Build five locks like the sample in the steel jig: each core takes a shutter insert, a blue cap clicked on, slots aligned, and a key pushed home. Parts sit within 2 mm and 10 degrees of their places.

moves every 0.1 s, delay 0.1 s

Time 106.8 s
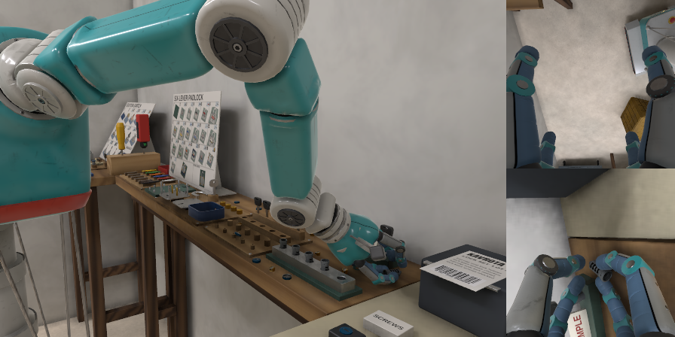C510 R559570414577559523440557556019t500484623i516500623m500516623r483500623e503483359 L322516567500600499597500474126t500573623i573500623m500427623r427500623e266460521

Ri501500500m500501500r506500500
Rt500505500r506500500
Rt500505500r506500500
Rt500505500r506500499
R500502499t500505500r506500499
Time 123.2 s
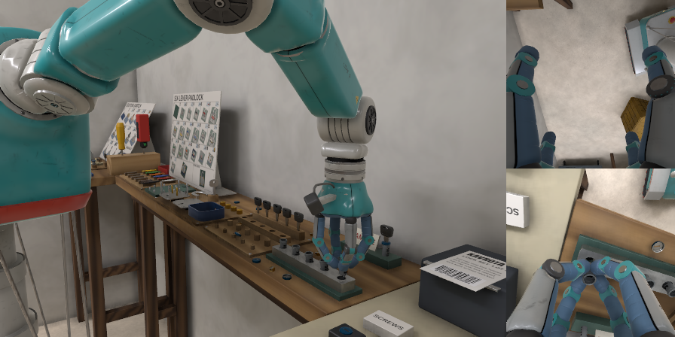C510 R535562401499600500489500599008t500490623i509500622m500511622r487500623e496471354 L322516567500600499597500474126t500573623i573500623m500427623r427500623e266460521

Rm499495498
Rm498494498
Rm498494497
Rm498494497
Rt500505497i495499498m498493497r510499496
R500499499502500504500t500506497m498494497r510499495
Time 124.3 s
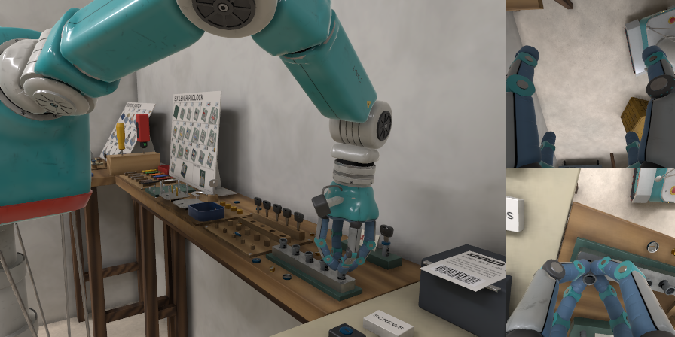C510 R535563401491600504489495599007t500490623i509500622m500511622r487500623e497472355 L322516567500600499597500474126t500573623i573500623m500427623r427500623e266460521

R500500500t499507496i495499497m498493496r511499494
R500500499i495499498m498493497r510499495
R500500499i495499498m498493497r510499495
R500501500t499506497i495499498m498493497r510499495
R500501500t499506497i495499497m498492496r510499495
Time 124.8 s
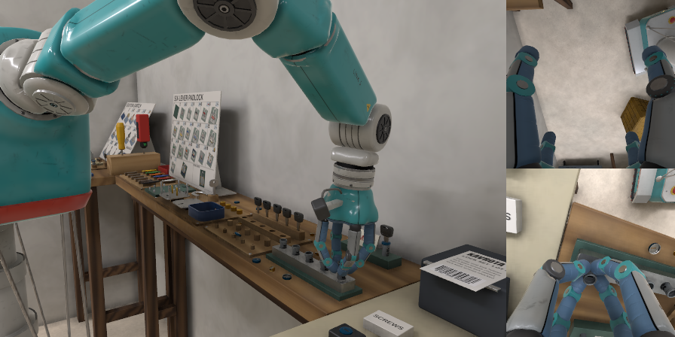C510 R535564401491600504490495599007t500491622i509500622m500511623r487500623e498473355 L322516567500600499597500474126t500573623i573500623m500427623r427500623e266460521

R499502499t499506497i495499498m497492496r510499495
R499504499t499506497i495499498m497492496r510499495
R500499499t499506497i496499498m497492496r510499495
Rt499505497i496499498m497492496r510499495
Ri496499498m497491496r511499495
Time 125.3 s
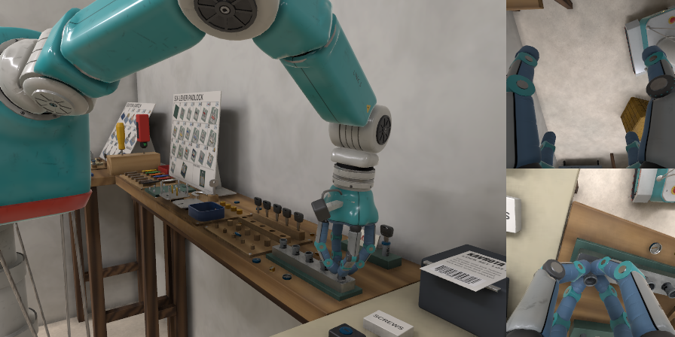C510 R535564401491600504490495599007t500491622i509500622m500511623r487500623e498473355 L322516567500600499597500474126t500573623i573500623m500427623r427500623e266460521

Rt499506497i495499498m497491496r511499494
Rt499506497i495499498m497491496r511499494
Rt499506497m497491495r511499494
Rt499505498i496499498m498493496r508499496
Rt500502499i499500499m499497499r503500499
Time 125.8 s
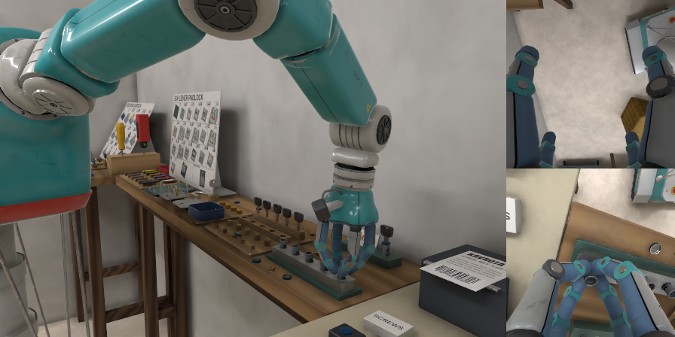C510 R535564401491600504490495599007t500491622i509500623m500511623r488500622e498473355 L322516567500600499597500474126t500573623i573500623m500427623r427500623e266460521

Rt500499500i501500500m500501500r499500500
Rt500498500i502500500m500502500r498500500
Rt500496500i503500500m500503500r497500500
Rt500496500i505500500m500504500r496500500
R499498500t500495500i507500500m500504500r496500500
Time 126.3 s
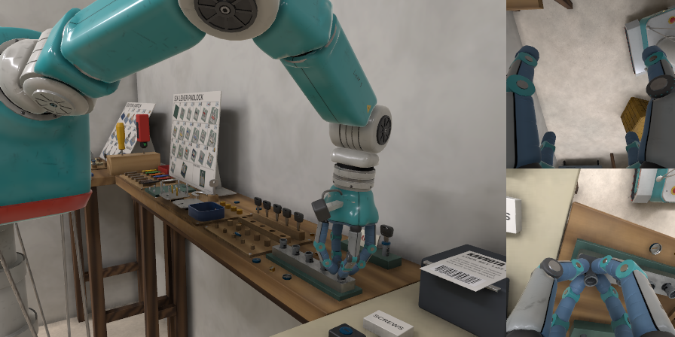C510 R535564401491600504490495599014t500487622i512500622m500515623r484500623e498473355 L322516567500600499597500474126t500573623i573500623m500427623r427500623e266460521

Rt500496500r498500500
hold
hold
Rt500499500
hold
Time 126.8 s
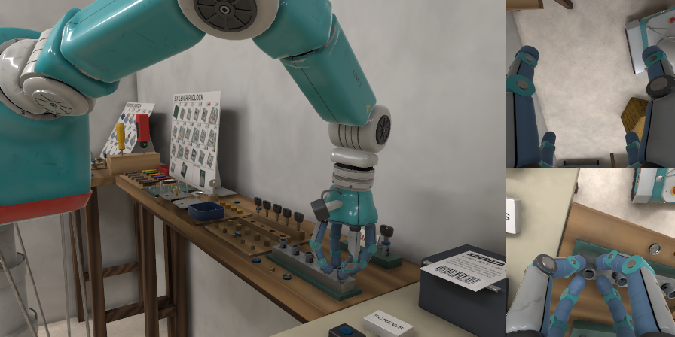C510 R535564401491600504490495599021t500483622i517500623m500517623r482500623e498473355 L322516567500600499597500474126t500573623i573500623m500427623r427500623e266460521

hold
R500497499
Rt500499500
Rt500500501
hold
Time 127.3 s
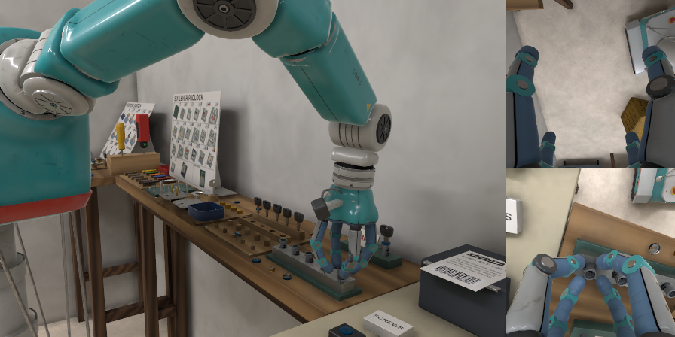C510 R535564401491600504490495599021t500483623i517500623m500517623r482500623e498472355 L322516567500600499597500474126t500573623i573500623m500427623r427500623e266460521

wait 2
R500495500
R500492501
R500488507500500499500
R499487516499501499500t500505499i497500500m500496500r503500500
R498490531499502498500t500505499i496500500r504500500
